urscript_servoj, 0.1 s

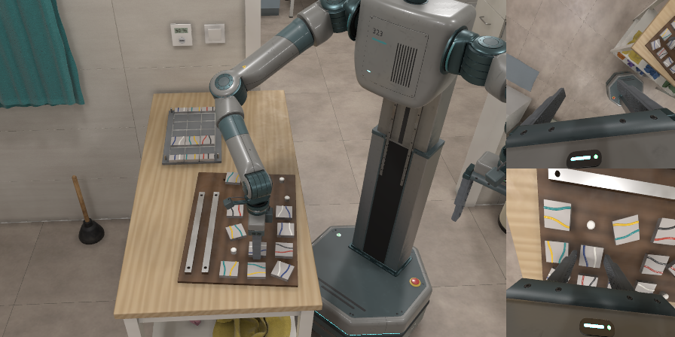R joints 65 21 -97 81 -111 71 -65, 609 -92 34, 0 0 -100, -77 -64 0, 66. L joints 86 68 -61 100 93 -115 33, 539 489 476, 0 0 -100, 0 -100 0, 128. Torso joints 894. Base. Camera 1397 626 1262, -56 -52 -65, -68 73 0
servoj([1.1394, 0.3726, -1.6942, 1.4112, -1.9418, 1.2396, -1.1356]) # right
rq_move(123) # right
servoj([1.5003, 1.1784, -1.0606, 1.7472, 1.6244, -2.0118, 0.5740]) # left
rq_move(0) # left
set_torso([0.894])
set_base([0.000, 0.000, 0.0000])

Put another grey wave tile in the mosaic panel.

servoj([1.1326, 0.3683, -1.6964, 1.4022, -1.9470, 1.2319, -1.1373]) # right
set_base([0.000, 0.000, -0.0002])
